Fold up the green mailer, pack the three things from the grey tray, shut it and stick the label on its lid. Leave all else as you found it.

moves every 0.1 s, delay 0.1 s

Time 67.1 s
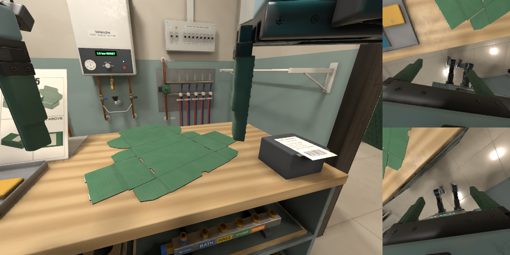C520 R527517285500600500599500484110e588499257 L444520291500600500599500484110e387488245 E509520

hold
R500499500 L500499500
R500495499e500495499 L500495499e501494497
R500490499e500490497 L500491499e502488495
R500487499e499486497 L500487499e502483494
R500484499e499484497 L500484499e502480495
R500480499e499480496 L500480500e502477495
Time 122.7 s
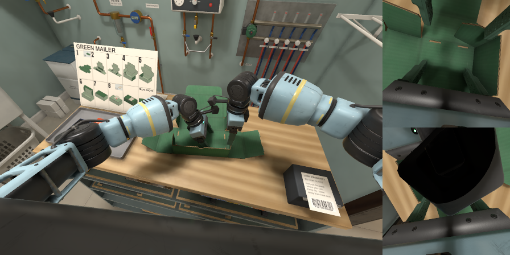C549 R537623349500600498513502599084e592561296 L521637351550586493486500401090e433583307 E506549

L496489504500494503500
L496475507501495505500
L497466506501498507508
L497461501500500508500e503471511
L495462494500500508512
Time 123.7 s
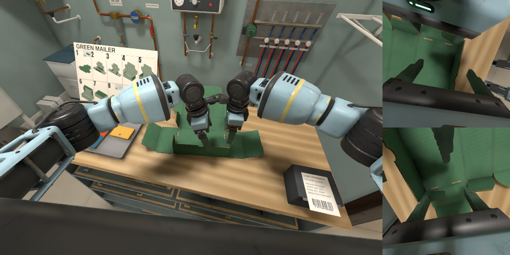C549 R537623350500600499513501599084e592561296 L517623341534594495492498400106e429574310 E506549

L500533509500500500486
L500523509500500500500
L500517506
L500513503
R501504500 L499511501
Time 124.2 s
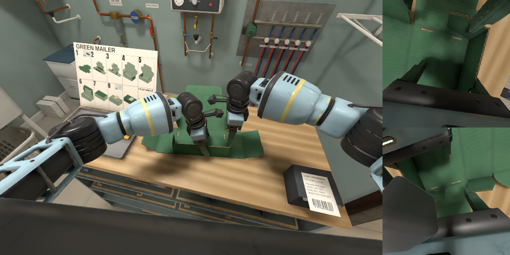C549 R537623350500600499513501599084e592561296 L516637345534594495492497400092e432579308 E506549

R501493501501498500500
R502482507501495500500
R504481525503496499500 L499507500
R505491542506499499500
R503503545506500500500e473496509
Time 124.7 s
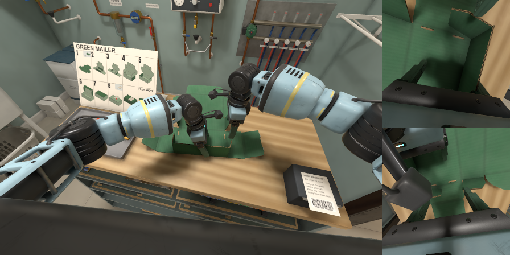C549 R538617357500600502508498600084e587558298 L516638345534594496492499400092e432580308 E506549

R503509539505500500500
R502508524
hold
R500502502
hold
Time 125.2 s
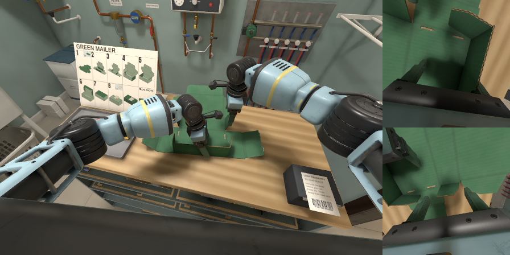C549 R539619370500600508508492599084e579558301 L516638345534594496492499400092e432580308 E506549

hold
R500501501
hold
hold
hold
R500502501
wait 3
R502510504500501500500
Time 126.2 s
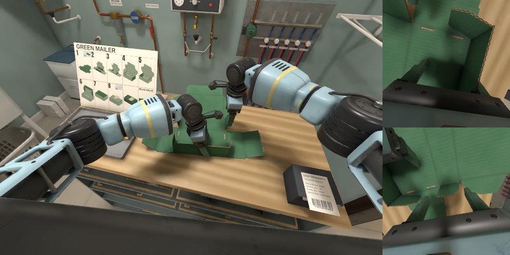C549 R539620370500600508508492599084e579558300 L516638345534594496492499400092e432580308 E506549

R503520506
R502525506500501500500
R501522503
R501516499
R500508494
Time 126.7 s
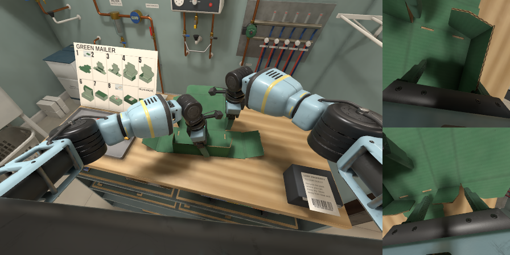C549 R540629372501600508510492599084e576563300 L517638345534594496492499400092e432580308 E506549

R499498490498500500500
R498491487496500500500
R497490484496500500500
R498492480497500500500
R498494478496500501500e518495497
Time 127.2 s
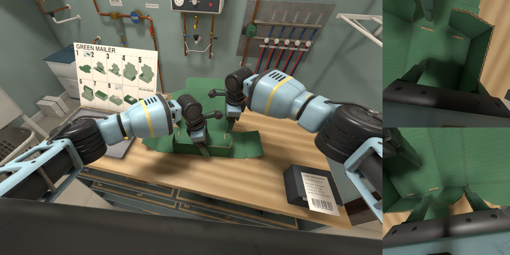C549 R539626365501600506510494599085e583562299 L517638345534594496492499400092e432580308 E506549

R498497478 Le502499501
R498501478495500500500
R498503477
R498505478
R498507482
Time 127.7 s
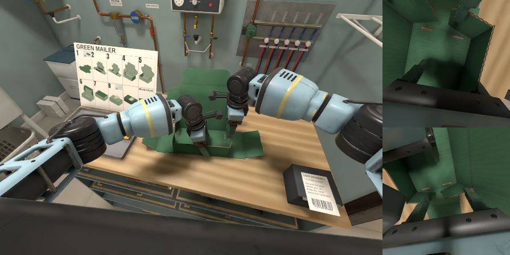C549 R538623355500600503510497599085e591560297 L517638345534594497492499400092e432579308 E506549

R499508486
R498509488496499501487
R499511493
R499512497498500500500
R500511499
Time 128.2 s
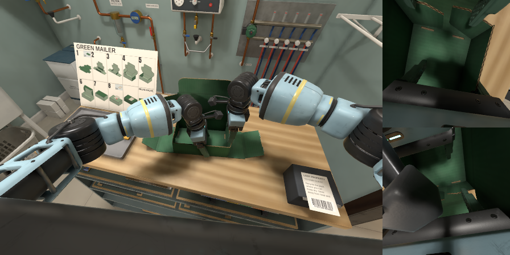C549 R538623350500600501509499600069e593561296 L516638345534594497492500400092e431579308 E506549

hold
hold
L499491498
L498475497
L496455499
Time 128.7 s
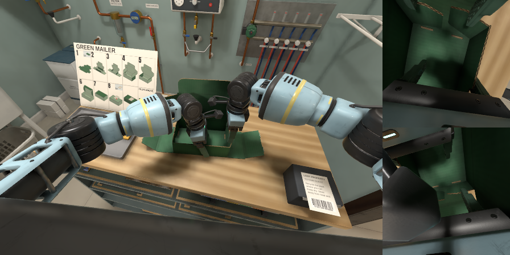C549 R538623350500600501509499600069e593561296 L516630344534594495492498400092e430577309 E506549

L490449500499499500460
L479461508498495501460
L467479515497489503460
L457493516496476505460e471490498
L451498513495464507460e467491495
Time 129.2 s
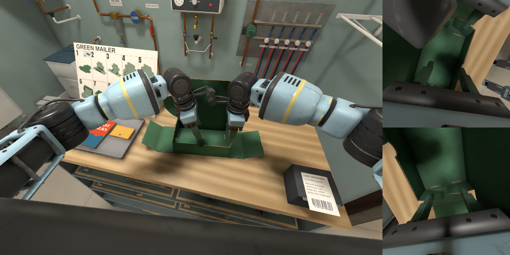C549 R538623350500600501509499600069e593561296 L502616349531595499512495401046e419568310 E506549

L449499511494460508460e469493494
L449499510493459509468e473493494
L450501510493459509500e477494493
L450501510494459509500
L448502510494458509500
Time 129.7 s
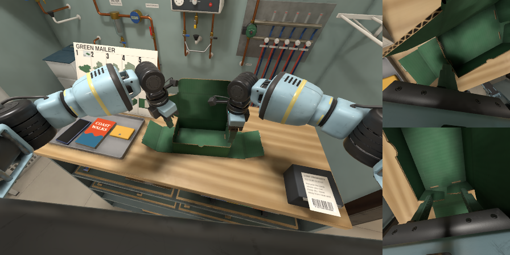C549 R538623350500600501509499600069e593561296 L474615354513599505579493439000e404565306 E506549

L449506509494460508500
L451509510495466507500
L455516510496474506500
L468529508497486503500e491506494
L483538505499496501500
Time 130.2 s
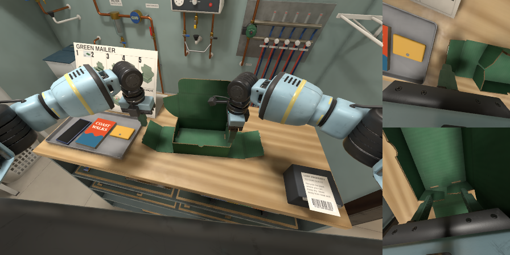C549 R538623350500600501509499600069e593561296 L450623358500600500600500490000e397566302 E506549

L497531502
L507518499
L512508500
L515501501500500500514
L525492501500500500509
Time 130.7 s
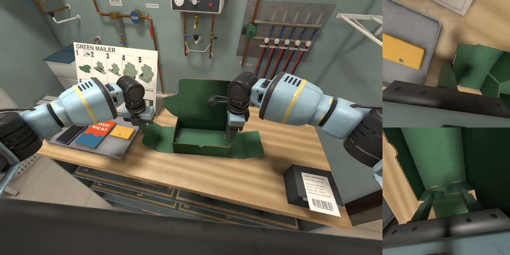C549 R538623350501600501509499600069e593561296 L453630359500600500600500491013e400569303 E506549

L534485500499500499517
L530477500500500500500
R500511499 L524474499500500500520
L523476497500500500500
L522480498
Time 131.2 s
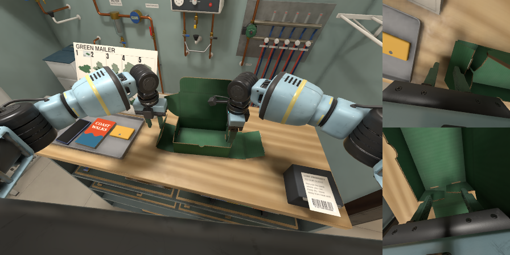C549 R538623350500600501510499600071e593561296 L467618357500600500600500491035e408566307 E506549

L514488499
hold
hold
L501501501
L501501501
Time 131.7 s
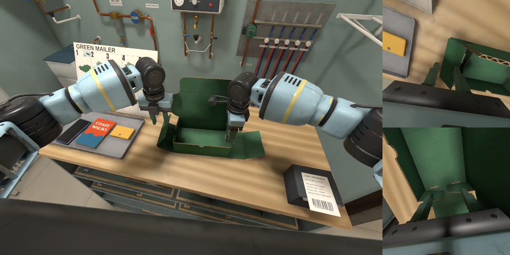C549 R538623349500600501510499600069e593561296 L469616357500600500600500491036e410565308 E506549

hold
hold
hold
L513497500500501500512
L526493499500501499522e518494507
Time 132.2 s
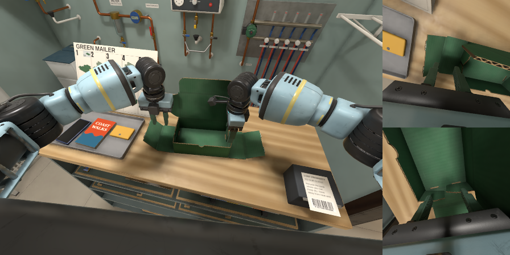C549 R538623349500600501510499600069e593561296 L471615357500600500600500490037e412565309 E506549

L530495499
L527501499500500500503
L520510500503500500500
L513515501508500499494
L509520502510500499500
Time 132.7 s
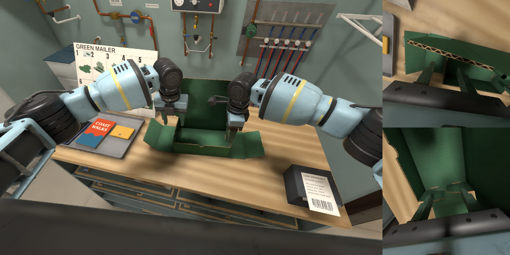C549 R538623350500600501510499600069e593561296 L484618356501600506599500490052e419565311 E506549

L509521502511500499500
L511518503514500498500
L511514503517500498500
L506514505520500498500
L500516506520500498492e487510493
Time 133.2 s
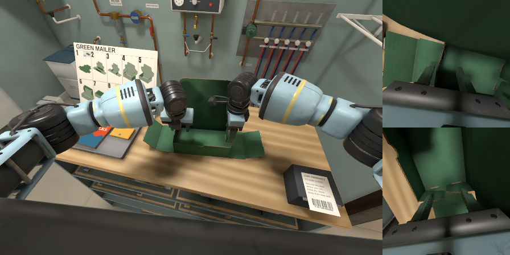C549 R538623350500600501509499600069e593561296 L489627357503594534599500490052e416572308 E506549

L497517507519500498500
L497516506518500498485
L495513504514500498500
L494508503509500499493
L493508501
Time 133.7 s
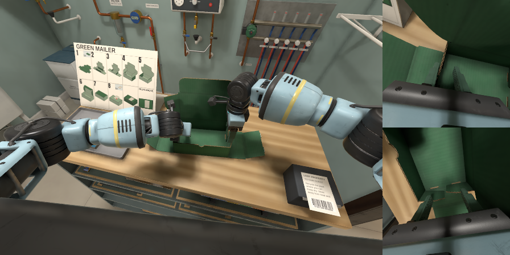C549 R538623350500600501509499600069e593561296 L486632361506580560599500490027e410577304 E506549

L495507499500500500473
hold
hold
hold
hold
hold
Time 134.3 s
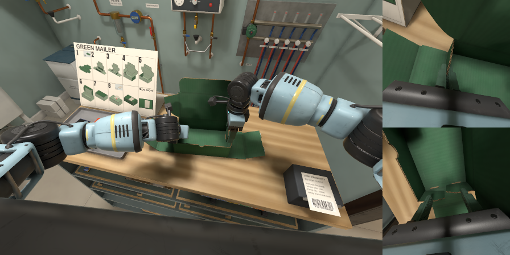C549 R538623350500600501509499600069e593561296 L485634360506580560600500490003e409578304 E506549

L502501501
L502505501
L502510501
L502514501
L501518501
L501518501
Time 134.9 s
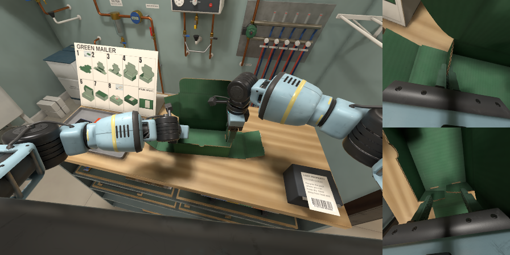C549 R538623350500600501509499600068e593561297 L485635361506579561600500490003e410579304 E506549

L501517501498500500514
L501517501498500501504
hold
L501507503500500500500
L501507503500500500504
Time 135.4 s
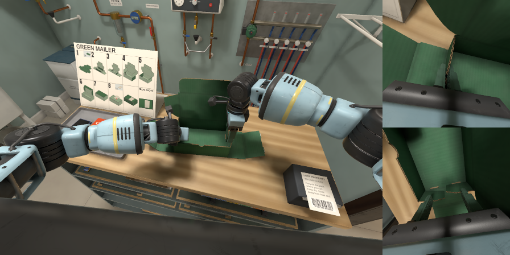C549 R538623350500600501509499600068e593561296 L485637360506580559599500490006e410580303 E506549

L501507503501500500500
hold
L500507503
hold
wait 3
L500500503501499501521e500497502
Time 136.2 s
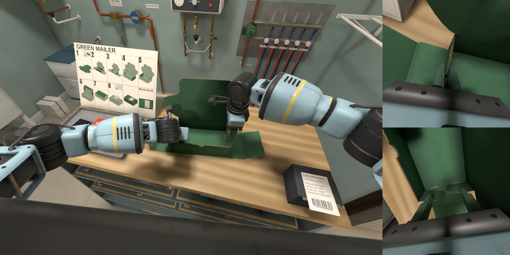C549 R538623350500600501509499600069e593561296 L485637360507581559599499489009e410580303 E506549

L499490502e498492503
L499474496e493488502
L498461490499500500500e490482503
L496459489489500501500e495475507
L493461493479500503500
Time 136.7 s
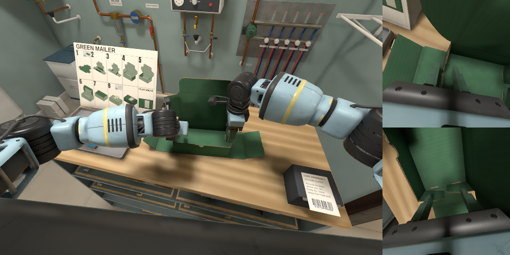C549 R538623350500600501509499600069e593561296 L484622356506584554600499490030e407571305 E506549

L480473499476500503500
L465490503478500502470
L456499505479500502500
L457501506480500502500
L457504507480500502500
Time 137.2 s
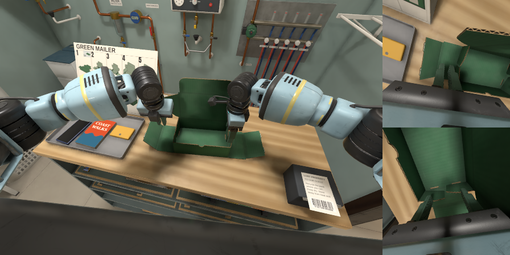C549 R538623350500600501509499600069e593561296 L466615357502599517600500490000e401563305 E506549

L461507507482500502500
L476505505489500501500
hold
hold
hold
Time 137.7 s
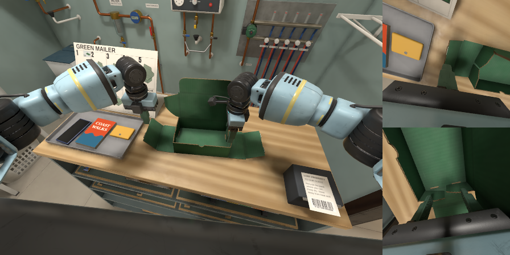C549 R538623350500600501509499600069e593561296 L455616358501600500599499490000e400563305 E506549

L500502501
hold
L500503502
L500503502
hold
hold
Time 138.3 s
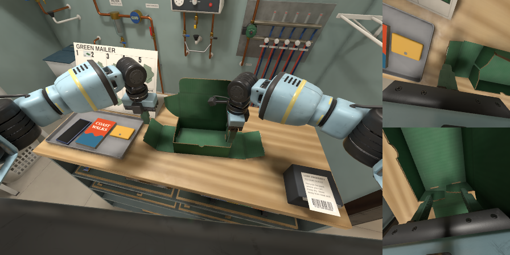C549 R538623350500600501509499600069e593561296 L455617359501600500600499490000e400563305 E506549

L487506502498500485500e478504487
L475511504496500470500
L476516504496500462500
L490520502496500462500
L505523501497499469500
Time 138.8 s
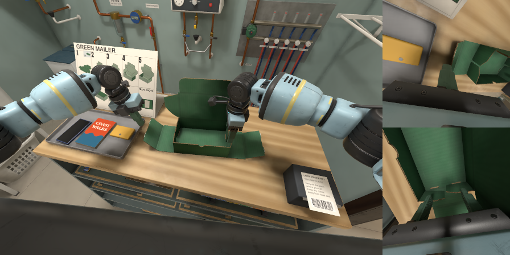C549 R538623350500600501509499600069e593561296 L448622359543590495590457491000e388572294 E506549

L514525499498499477500
L519524498499500488500
L520520498500500496500
L518510499
L513501500500500501500
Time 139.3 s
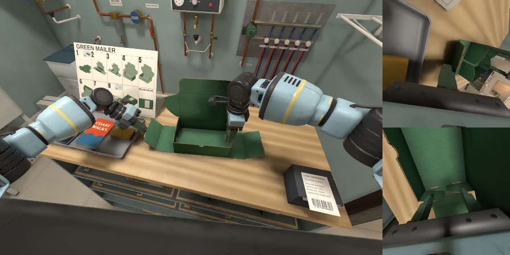C549 R538623350500600501509499600069e593561296 L456633358567574493574433492000e391581292 E506549

L510492501500500506500
L509487502501500512500e501484510
L510485501502500516500e503479513
L512485499502500519500
L515484498502500521500
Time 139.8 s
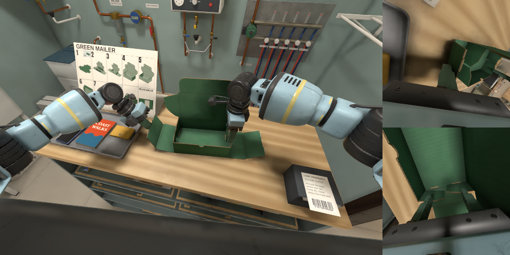C549 R538623350500600501509499600070e593561296 L462627358551586495585449491000e393573297 E506549

L516484498502500523514
L514485499502500523512
L513485500502500522526
L511487500501500520500
L509490500501500516500
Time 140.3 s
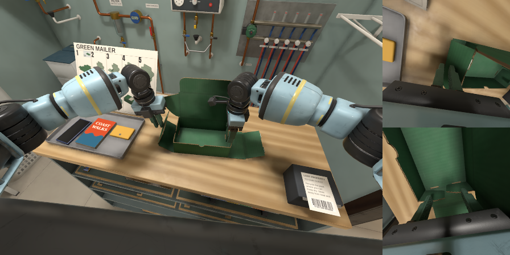C549 R538623350500600501509499600069e593561296 L469619357512599499599488490026e406564307 E506549

L506495500501500510500
hold
hold
hold
L501500501
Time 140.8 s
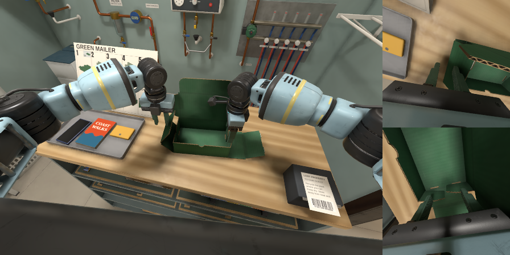C549 R538623350500600501509499600069e593561296 L470617357500600500600500490031e410562309 E506549

hold
L501500501
L502499501
hold
hold
hold
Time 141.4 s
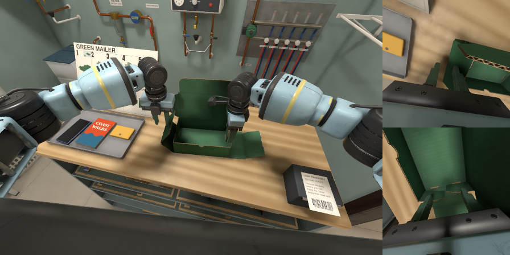C549 R538623350500600501509499600069e593561296 L471616357500600500600500490031e411562309 E506549

L511498500500500500516
L522497499500500500527
L528498499
L526501499e519498506
L515501500
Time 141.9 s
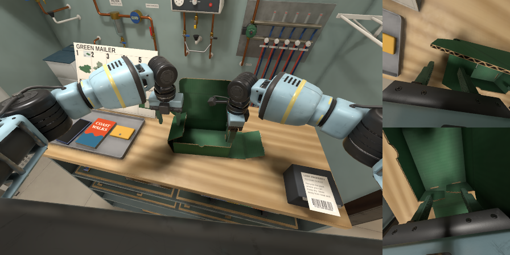C549 R538623350500600501509499600069e593561296 L481615356500600500600500490058e418561312 E506549

L505501500
hold
L500501501
hold
hold
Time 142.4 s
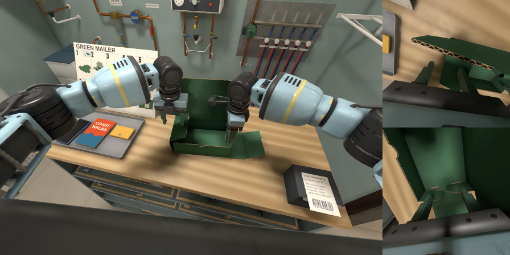C549 R538623349500600501509499600069e593561296 L482615356500600500600500490058e419561312 E506549

L500502501
L499503502
hold
hold
hold
